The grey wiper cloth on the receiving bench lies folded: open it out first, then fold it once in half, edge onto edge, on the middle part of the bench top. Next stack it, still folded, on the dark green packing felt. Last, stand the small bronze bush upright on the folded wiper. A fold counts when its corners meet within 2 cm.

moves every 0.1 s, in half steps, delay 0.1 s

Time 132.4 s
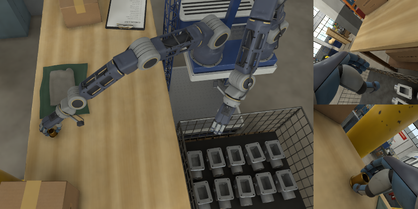C561 R396756359474596486416471454028t513518604i517558605m503558606r489557602e496690414 L570735359496600492546509588041t513488604i517434605m503434605r490434602e601630437

Rt500504499i500497499m500499499
Rt500509498i500495499m501498498
Rt500506499i500497500m501498499
Rt500506499
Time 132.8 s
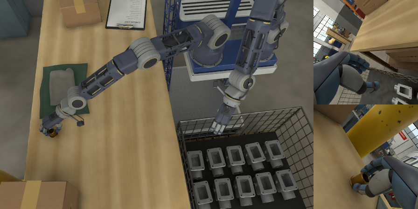C561 R396756359474596486416471454026t513519604i518558605m504558605r489553602e496690414 L570735359496600492546509588041t513488604i517434605m503434605r490434602e601631437

Rt500507499i500496499m500497499
Rt500508499i500495499m500496499r500499500
hold
Rm500496499
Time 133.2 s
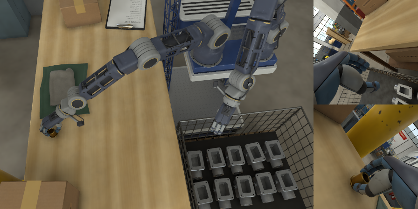C561 R396756359474596486416471454026t513519604i518557605m503558605r489552602e496690414 L570735359496600492546509588041t513488604i517434605m503434605r490434602e601630437

R502492503
R502472509
R503448513
R505434519t501509498i499496499m500495499r500499500
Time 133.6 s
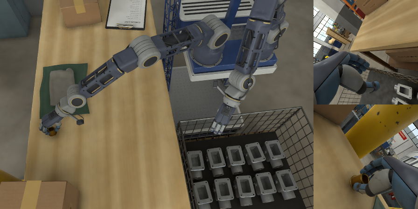C561 R396751360474596486416471454024t513520604i518556605m503557605r489552602e497685415 L570735359496600492546509588041t513488604i517434605m503434605r490434602e601630437

R505434529
R504448550t501510498i499495499m500494499
R504466573t500511498
R505484592i500495499
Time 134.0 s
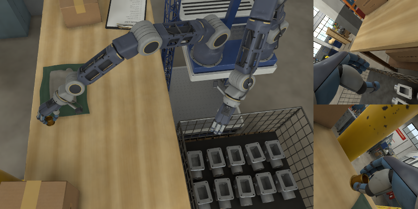C561 R396740371474596486416471454023t514521604i517555605m503557606r489551602e497672424 L570735359496600492546509588041t513488604i517434605m503434605r490434602e601630437

R506494599
R506498602
R506496602
R506496602
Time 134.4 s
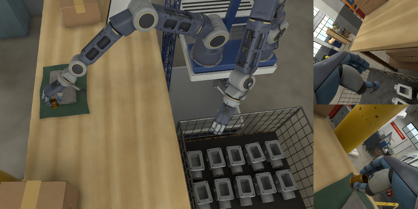C561 R398740393474596486416471454022t514521605i518555605m503557606r489551602e494663445 L570735359496600492546509588041t513488604i517434605m503434605r490434602e601631436

R506500599
R504510583500498500500
R502520562
R503530536
